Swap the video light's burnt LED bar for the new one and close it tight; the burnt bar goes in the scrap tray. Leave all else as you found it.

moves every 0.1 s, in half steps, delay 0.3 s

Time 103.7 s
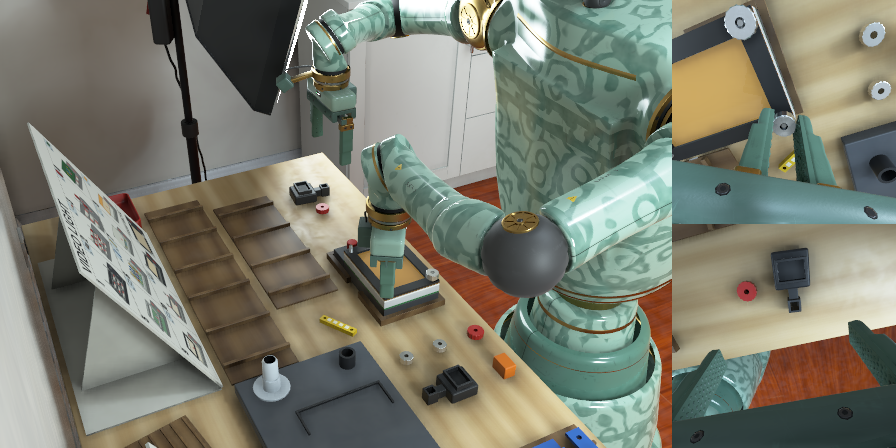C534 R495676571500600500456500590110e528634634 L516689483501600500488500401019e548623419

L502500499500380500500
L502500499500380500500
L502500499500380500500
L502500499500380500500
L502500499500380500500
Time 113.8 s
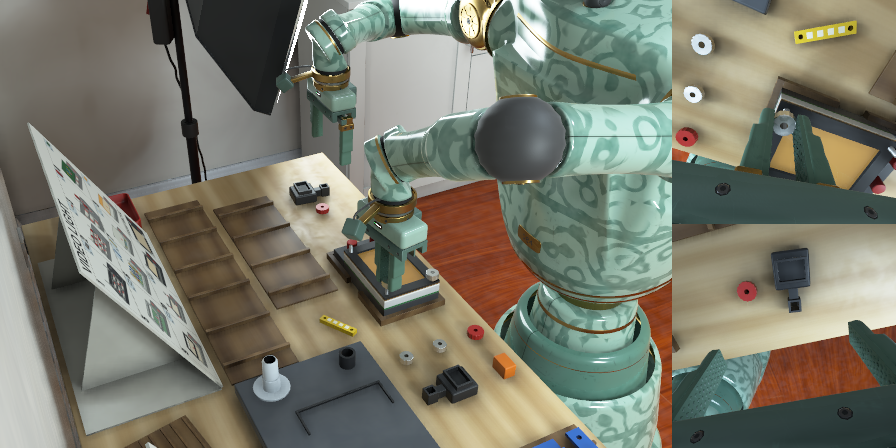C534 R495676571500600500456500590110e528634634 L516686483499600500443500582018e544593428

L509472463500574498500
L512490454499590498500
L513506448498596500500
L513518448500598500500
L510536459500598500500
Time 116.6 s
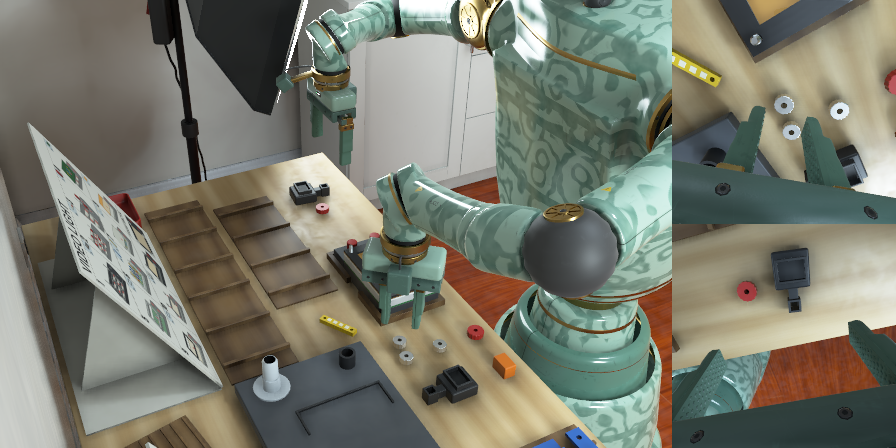C534 R495676571500600500456500590110e528634634 L520689466500600501594500466034e555614407

L517484529500608500500
L522492535500608500500
L524498541498608500500
L525500546500608500500
L527502548500608500500
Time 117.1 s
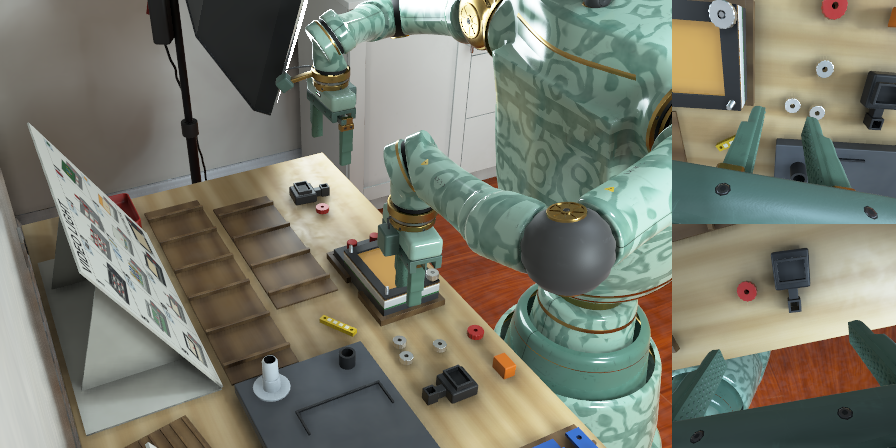C534 R495676571500600500456500590110e528634634 L523681472500600500520500402034e555614408

L527502546500610500500
L527502548500610500500
L525502548500604500500e483536533
L523500539500588500500e488532530
L517500529500568500500
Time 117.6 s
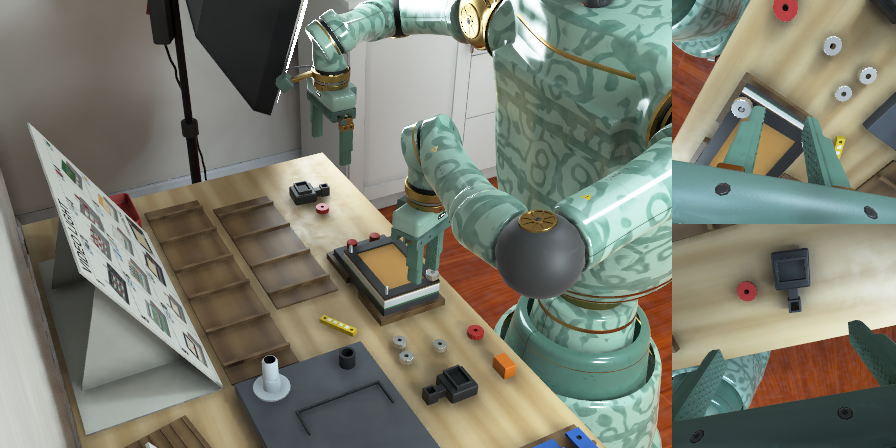C534 R495676571500600500456500590110e528634634 L529681483500600500435500424034e550620414

L511500515500538500500
hold
hold
hold
L500518500500510500500
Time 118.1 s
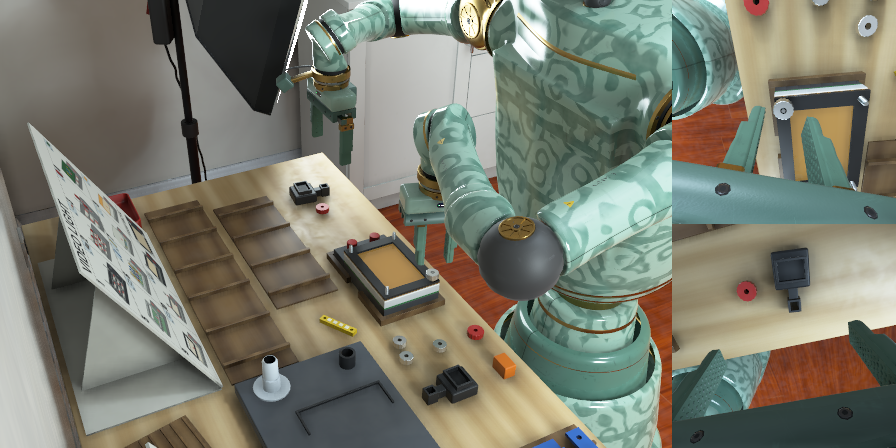C534 R495676571500600500456500590110e528634634 L534682492500600499401500486034e547627421

L502536500500518500500
L502538500500520500500
L500528500500516500500
L500516500
L500506500500502500476
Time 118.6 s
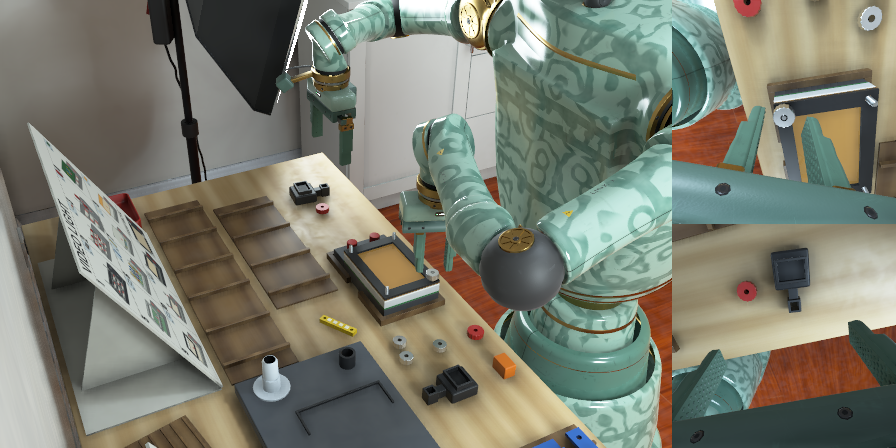C534 R495676571500600500456500590110e528634634 L534687492500600500400500494034e548631421

hold
hold
hold
L502500500500492500500
L502500500500450500500
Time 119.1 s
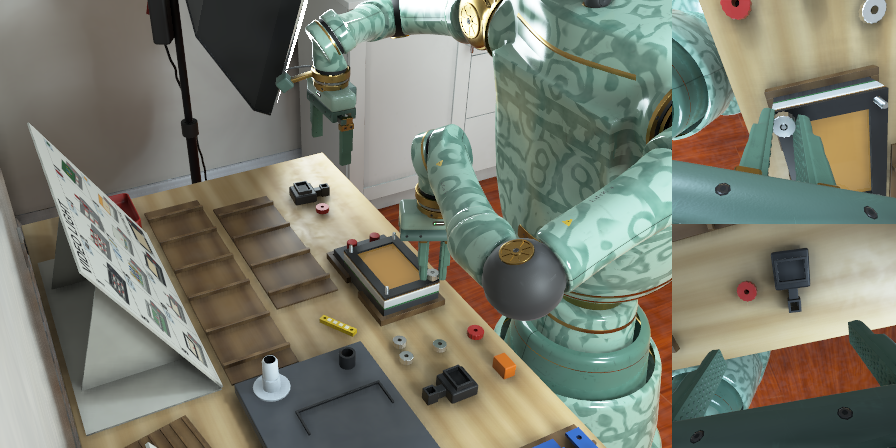C534 R495676571500600500456500590110e528634634 L534690492500600500400500500019e550635422

L502500500500406500500
L500500500502384500500e492478498
L500500500502380500500
L500500500500378500500
L500500500500378500500
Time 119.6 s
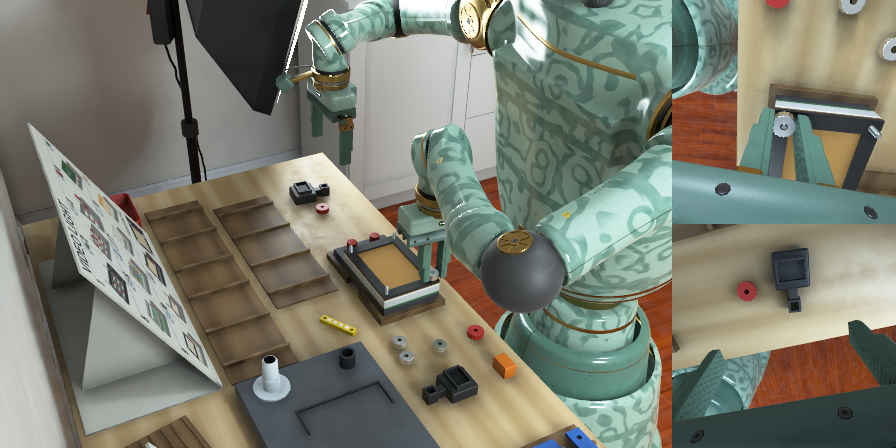C534 R495676571500600500456500590110e528634634 L534690492501600500406500465018e549632422

L500500498500378500500e495476503
L500500498500380500500
L500500498500380500500
L500500498500378500500
L500500498500378500500
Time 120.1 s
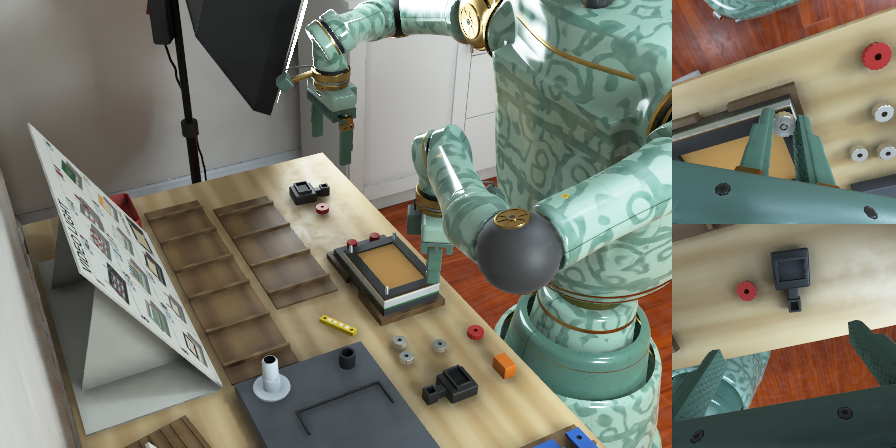C534 R495676571500600500456500590110e528634634 L534690492500600501502501400018e547625421

L500500498498380500500e494476507
L502500499498380500500
L502500499500378500500
L502500499500378500500
L502500499500380500500
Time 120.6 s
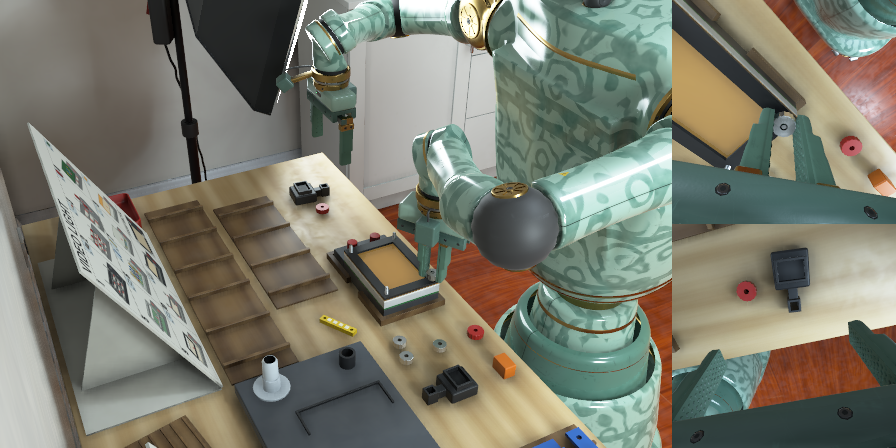C534 R495676571500600500456500590110e528634634 L534690492500600501591500458018e545617423

L502500499498380500500
L503500497498380500500e495476511
L503500497500378500500
L503500497500378500500
L503500497500380500500
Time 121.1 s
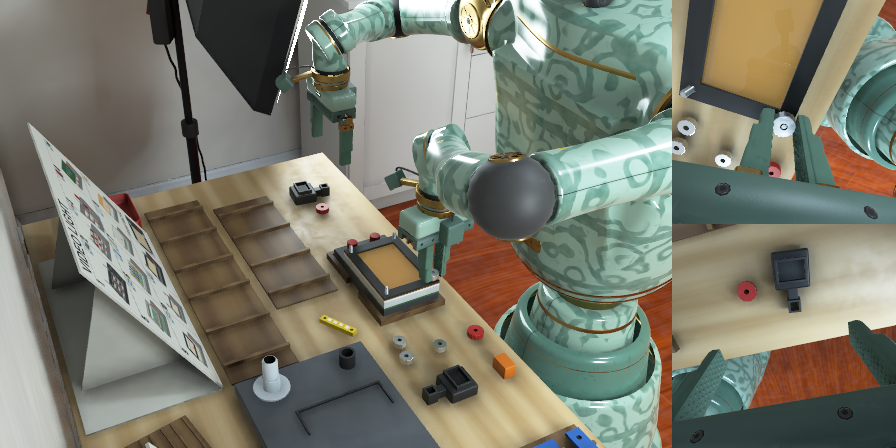C534 R495676571500600500456500590110e528634634 L534689492500600500577500564018e544609425

L505500497498380500500
L505500497498378500500
L505500497498386500500
L505500497498430500500e498488508
L504500499498474500500
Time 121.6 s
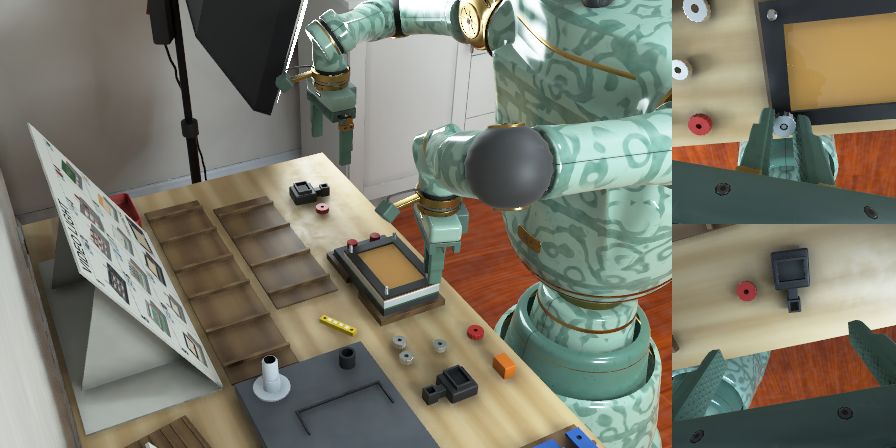C534 R495676571500600500456500590110e528634634 L534689492500600500486500599018e543602428

hold
hold
L502498500500500500500
hold
hold
hold
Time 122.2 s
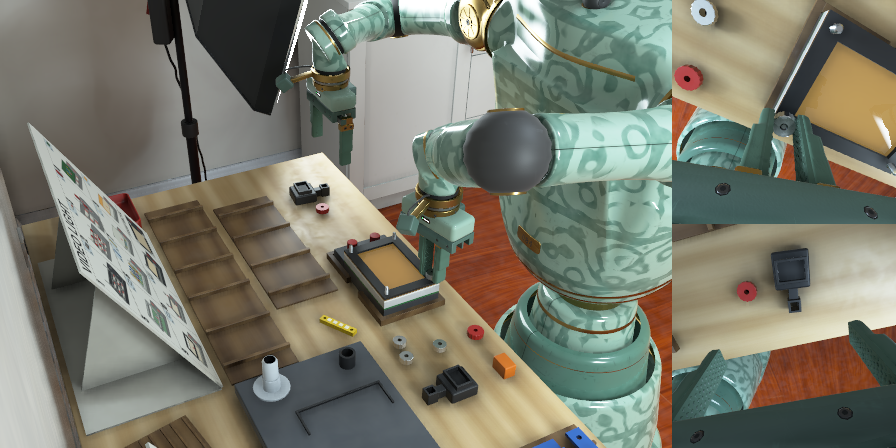C534 R495676571500600500456500590110e528634634 L534689492500600500436500577018e542598430

L502498500500502500515
L502498500500500500510
L502500500500504500500
L502500499500542500500
L502500499500590500500
L502500499500614498500
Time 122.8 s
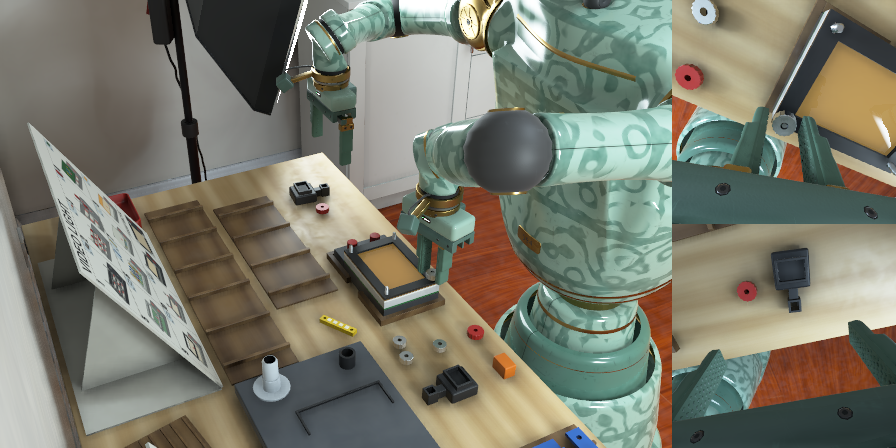C534 R495676571500600500456500590110e528634634 L534689492500600500436500577028e542598430

L500500498498620500500
L500500500500620500500e503534486
L500500500500620500500
L500500500500620500500
L502500500500622500500
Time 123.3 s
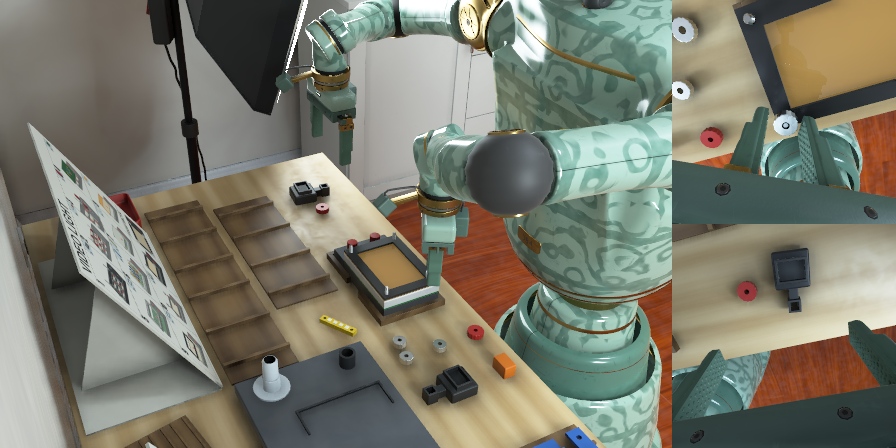C534 R495676571500600500456500590110e528634634 L534689492500600500519500598028e543603427

L502500500498620500500
L500498500500620500500e504532491
L500498500500620500500
L500500500500620500500
L500500500500620502500
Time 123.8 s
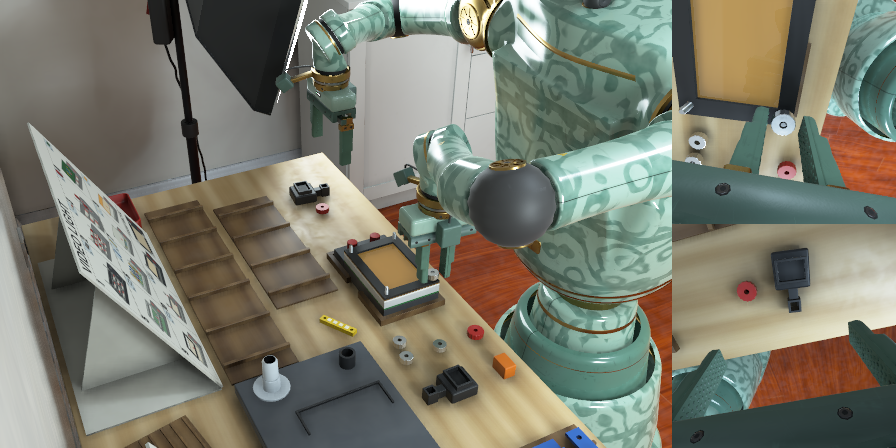C534 R495676571500600500456500590110e528634634 L534689492500600500597500526028e544611424

L500500500500620500500
L502500500500620500500e507532496
L501498502500620500500
L502500500500622500500
L500500500500622500500
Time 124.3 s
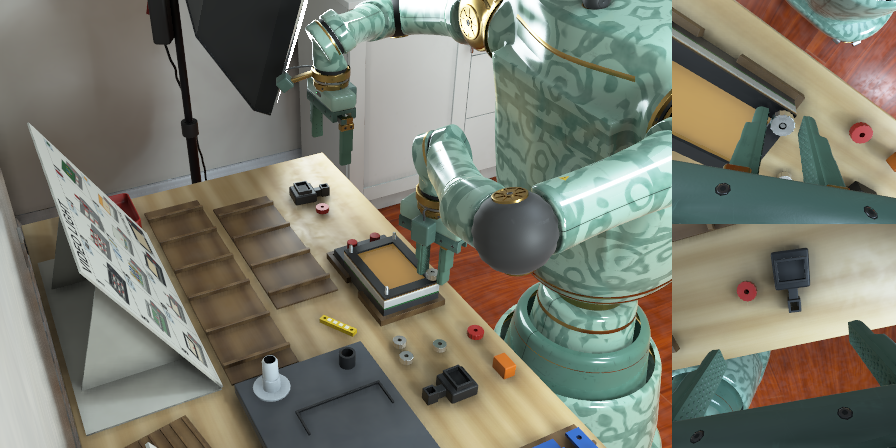C534 R495676571500600500456500590110e528634635 L534689492500600500566500425028e545618422

L500500500500620502500e507532498
L500500500500620502500
L500498500500620500500
L500498500500616500482
L502500500500580500500e508524502
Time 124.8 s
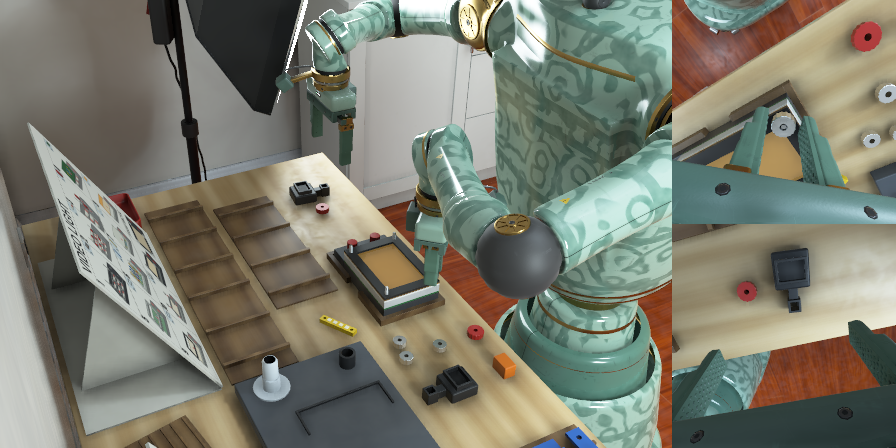C534 R495676571500600500456500590110e528634635 L534690492500600500461500408028e547626421

L502500500500534500500
hold
L502500500500496500500
L502500500500458500500
L502500500500412500500
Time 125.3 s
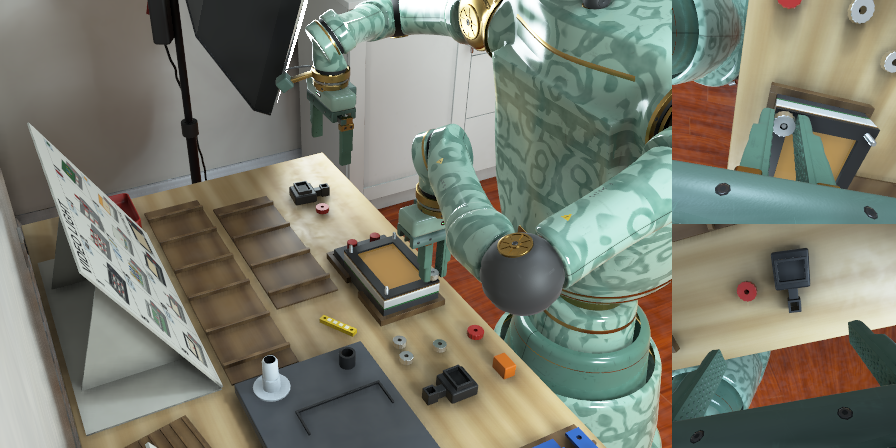C534 R495676571500600500456500590110e528634634 L534689492500600500411500455019e549632421

L502500500500386500500
L502500500500380500500
L500500500500380500500e494476500
L500500500500380500500
L500500498500380500500
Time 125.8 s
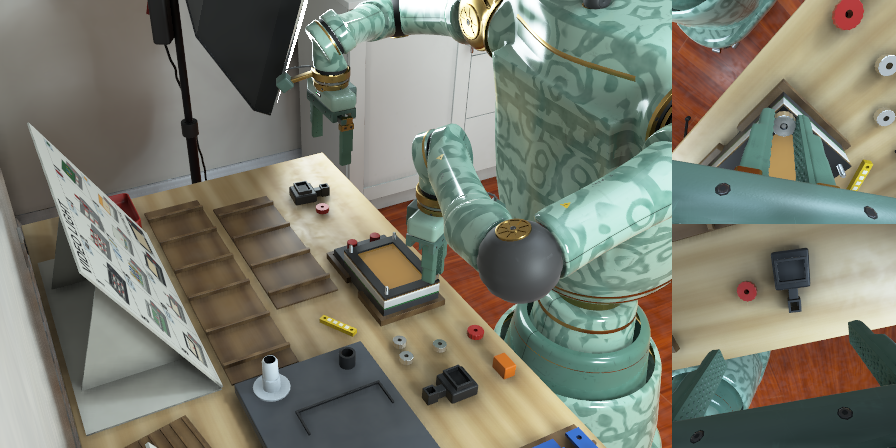C534 R495676571500600500456500590110e528634634 L534689492500600500456500410019e547628421

L500500498500380500500
L500500498500380500500
L500500498500380500500e495476505
L500500498500380500500
L502500499500380500500
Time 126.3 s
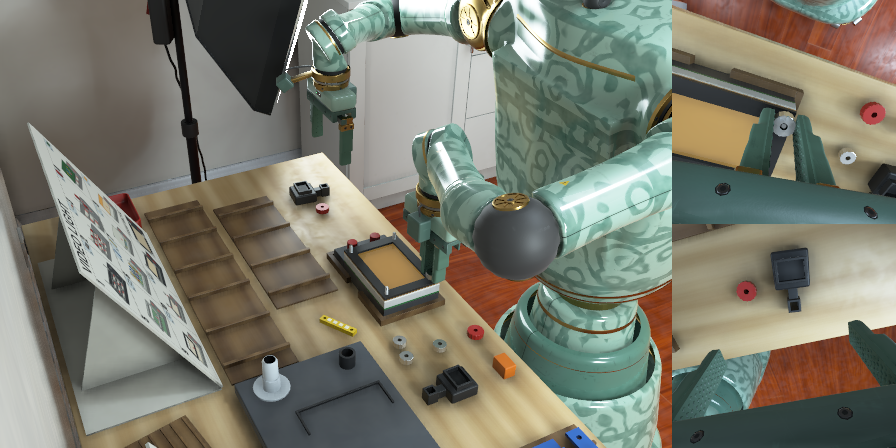C534 R495676571500600500456500590110e528634635 L534689492500600501562500421018e546620422

L502500499498380500500
L502500499498380500500e496476509
L503500497500380500500
L503500497500378500500
L503500497498378500500
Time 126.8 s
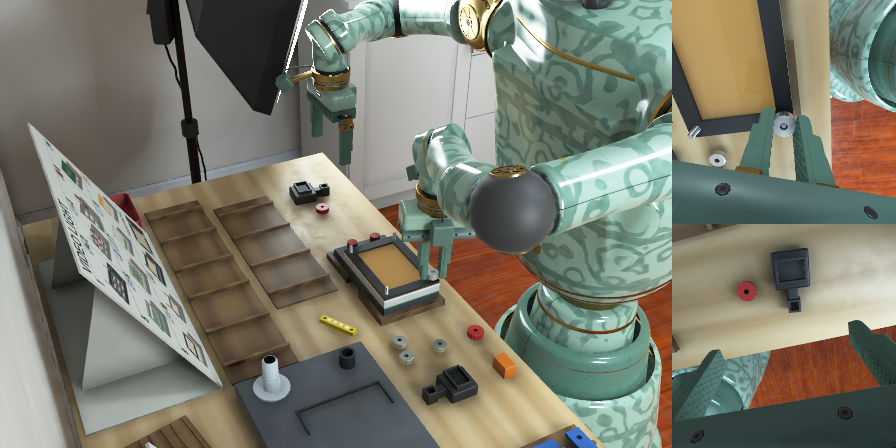C534 R495676571500600500456500590110e528634635 L534689492500600500598500521018e544613424

L503500497498380500500
L503500497498380500500
L503500497500380500500
L505500497500380500500e497474512
L505500497498382500500
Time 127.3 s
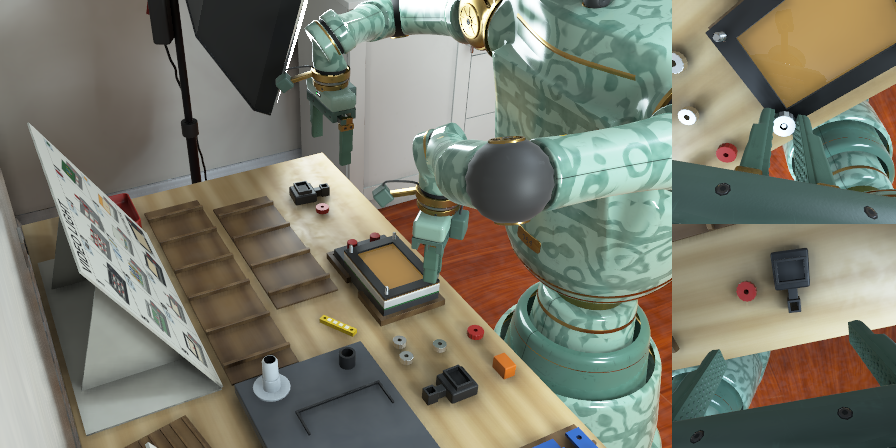C534 R495676571500600500456500590110e528634634 L534689492500600500534500594018e543605427

L505500497498420500500
L505502497498468500500
hold
hold
L500500500500500500500
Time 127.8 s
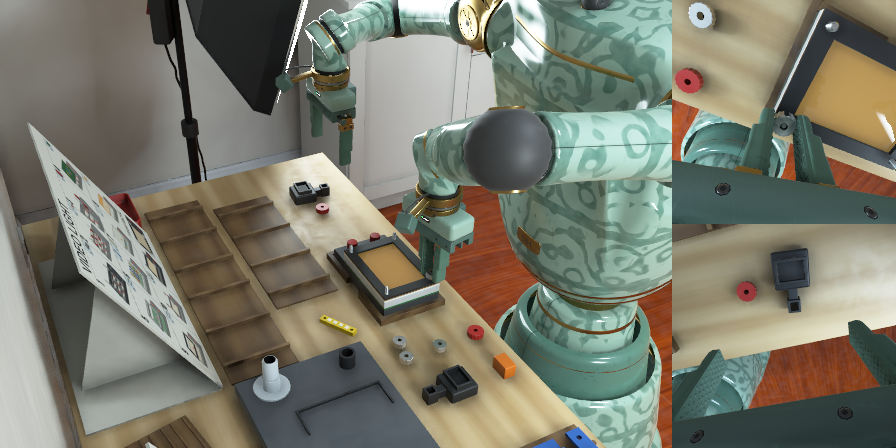C534 R495676571500600500456500590110e528634635 L534689492500600500438500578018e542598430

hold
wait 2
L502500499500502500515
L502500499500500500510
L500498500500500500500
L500498500500532500500
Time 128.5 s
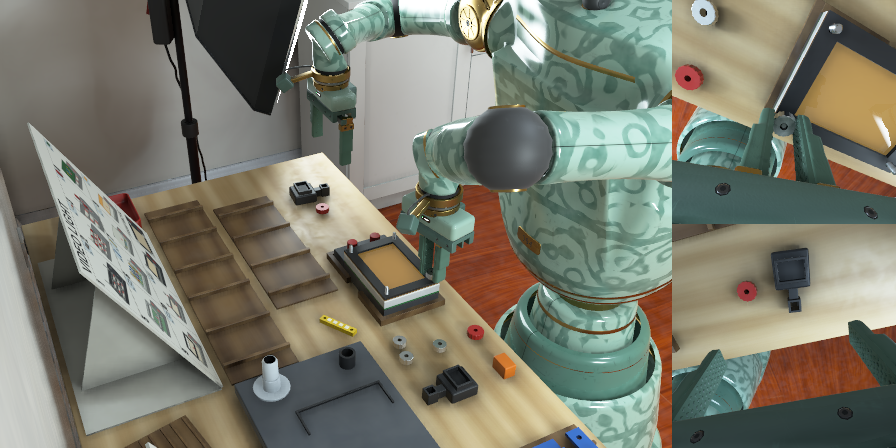C534 R495676571500600500456500590110e528634635 L534689492500600500437500577018e542598430

L502500500500580500500
L504502499498612500500
L502500499498620500500
L500500500500620500500
L502500500500620498500e504536483
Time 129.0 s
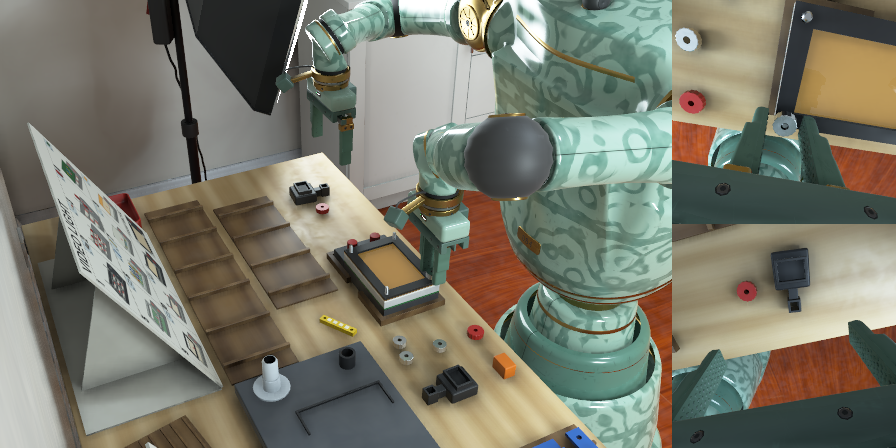C534 R495676571500600500456500590110e528634635 L534689492500600500470500595028e542599429

L502500500500620498500
L500500500500620500500
L500500502500620500500
L500498500500620500500
L500498500500620500500e504532491
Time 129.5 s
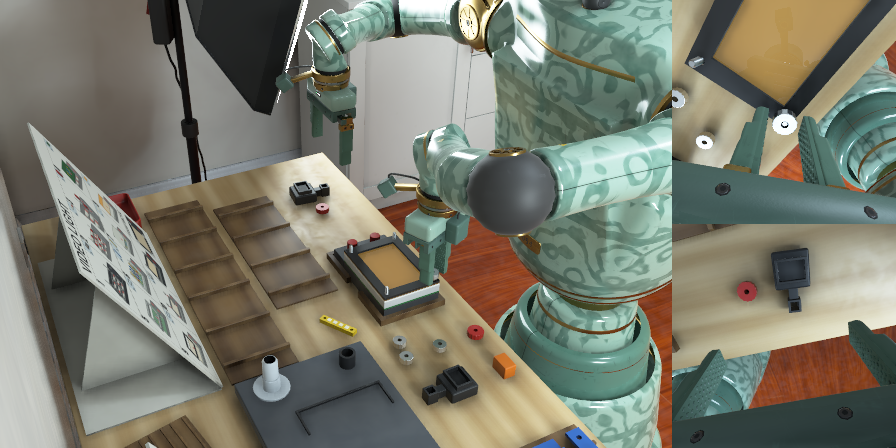C534 R495676571500600500456500590110e528634635 L534689492500600500573500569028e543608425

L502500500500620502500
L502500500500620500500
L500498500500622500500
L500500500500622500500
L500500500500620502500e507534496
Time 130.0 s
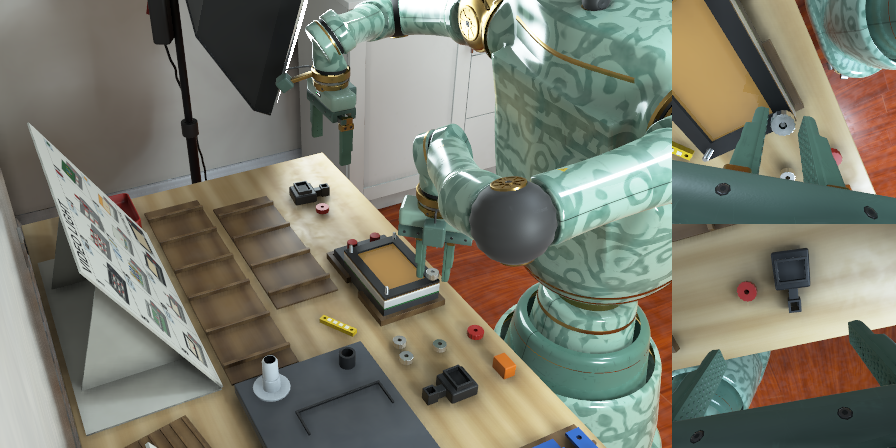C534 R495676571500600500456500590110e528634635 L534689492500600501594500465028e544615423

L500500500500620502500
L502500500500620500500
L502500500500620500500
L500500500500620500500e508530500
L500498500500620500500
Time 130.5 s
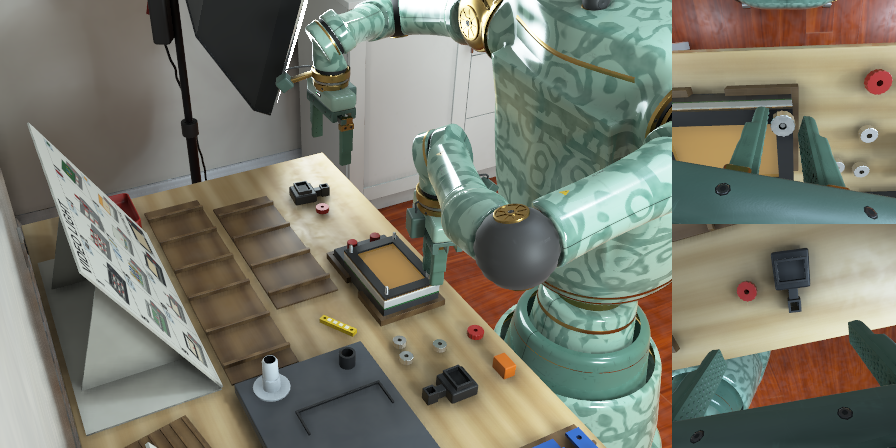C534 R495676571500600500456500590110e528634635 L534689492500600500509500400028e546623421

L500498500500620500482
L502500500500588500500
L500500500500540502500
L502500500500510502500
hold
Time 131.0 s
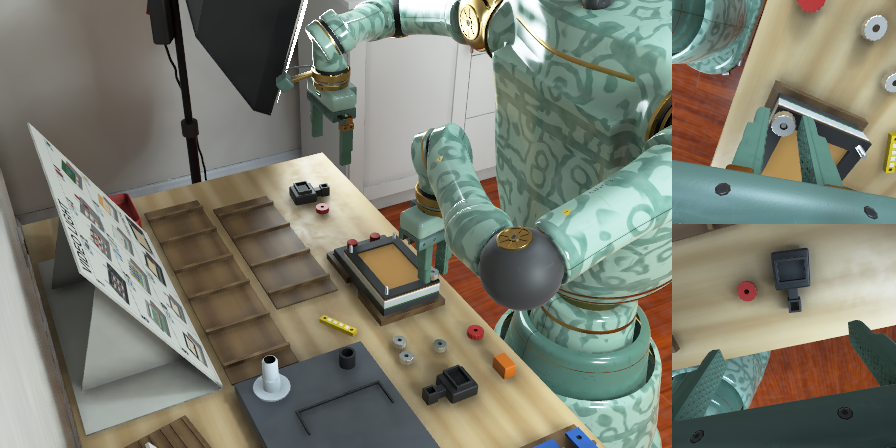C534 R495676571500600500456500590110e528634635 L534689492501600500420501439026e548630421

L502500500500468500500e498500501
L502500500500420500500
L502500500500390500500
L502500500500380500500
L502500500500380500500
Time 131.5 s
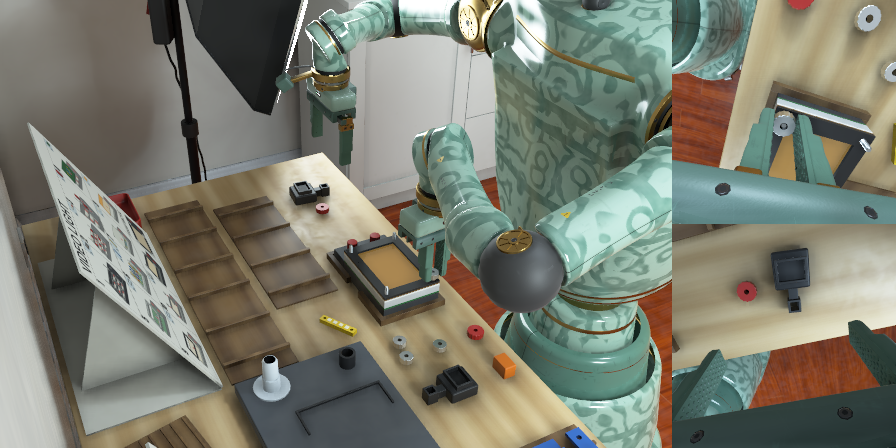C534 R495676571500600500456500590110e528634635 L534689492500600500420500440019e548631421

L500500500500380500500e496476501
L500500498500380500500
L500500498500380500500
L500500498500380500500
L500500498500380500500
